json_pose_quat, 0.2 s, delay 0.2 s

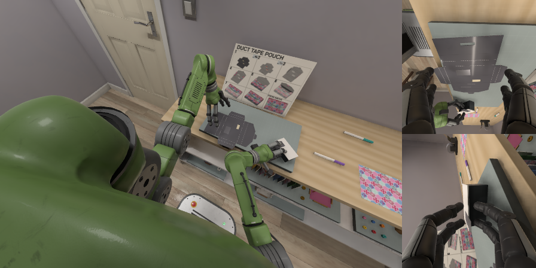R 503 -150 74, 73 -64 -26, -19 17 -97, 18, tips 18 -17 147, 18 17 147, -18 17 147, -18 -17 146. L 541 173 105, 0 -40 -92, 100 0 0, 126, tips 19 74 146, 18 -74 146, -18 -74 147, -18 74 147. Base. Camera 92 34 652, 46 26 -85, 49 -87 0
{"right": {"position": [0.503, -0.150, 0.074], "rotation": [0.251, -0.327, 0.723, -0.555], "gripper": 0.018, "thumb": [0.018, -0.017, 0.147], "index": [0.018, 0.017, 0.147], "middle": [-0.018, 0.017, 0.147], "ring": [-0.018, -0.017, 0.146]}, "left": {"position": [0.541, 0.173, 0.105], "rotation": [0.145, 0.690, 0.694, -0.146], "gripper": 0.126, "thumb": [0.019, 0.074, 0.146], "index": [0.018, -0.074, 0.146], "middle": [-0.018, -0.074, 0.147], "ring": [-0.018, 0.074, 0.147]}, "base": [0.000, 0.000, 0.000]}

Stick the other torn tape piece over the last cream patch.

{"right": {"gripper": 0.000, "thumb": [0.018, -0.007, 0.147], "index": [0.018, 0.008, 0.147], "middle": [-0.018, 0.007, 0.147], "ring": [-0.018, -0.010, 0.146]}, "left": {"index": [0.018, -0.073, 0.147], "ring": [-0.018, 0.073, 0.147]}}
